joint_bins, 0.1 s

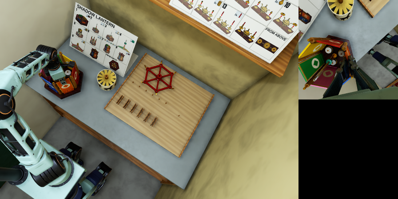R joints -67 28 -38 106 21 53 50, 403 277 171, 0 -1 -100, -51 -86 1, 4. Torso joints 377. Base. Camera 156 -275 1321, 34 9 -93, 53 -84 12

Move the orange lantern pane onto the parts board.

127 125 127 126 125 132 130 0 128 128 128 128
